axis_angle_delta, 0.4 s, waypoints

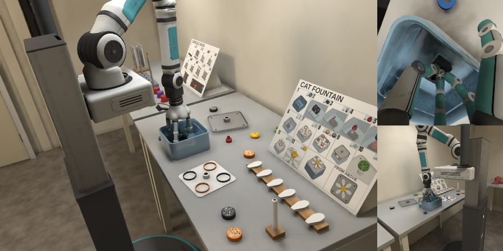R 323 112 51, 1 0 -100, 93 -37 0, 13, tips 0 -15 146, 96 -31 141, 9 12 146, -8 12 146, -103 -33 138. Base. Camera -122 -983 686, 36 82 -45, 87 -46 -14

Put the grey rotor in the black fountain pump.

position: 0.1 0.0 -0.2; gripper: 1.5; thumb: 0.0 -0.3 0.0; index: 0.0 0.0 0.0; middle: 0.1 0.2 0.0; ring: -0.1 0.2 0.0; little: 0.0 0.0 0.0
base: 0.0 0.0 0.0
